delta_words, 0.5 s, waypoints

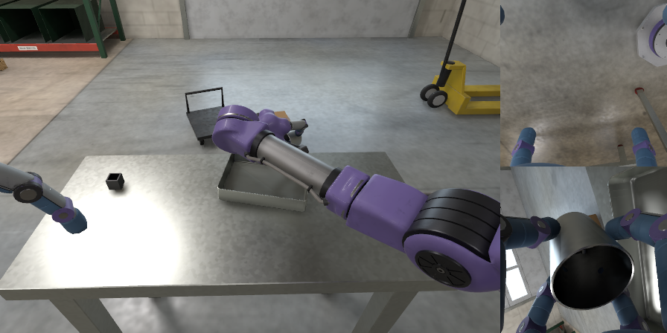R 94 464 682, 46 56 69, -80 59 5, 64, tips 0 -47 178, 45 0 178, 0 36 178, -38 0 178. L -288 246 149, 0 100 0, 86 0 52, 195, tips 0 110 179, 110 0 179, 0 -110 179, -110 0 179. Camera 576, 0 64 77, 100 0 0

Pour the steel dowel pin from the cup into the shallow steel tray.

R left 2 down 13 near 7 tipaway 16 ccw 9 tipright 8 close 14t500509497i486501496m501488496r515497494 L right 0
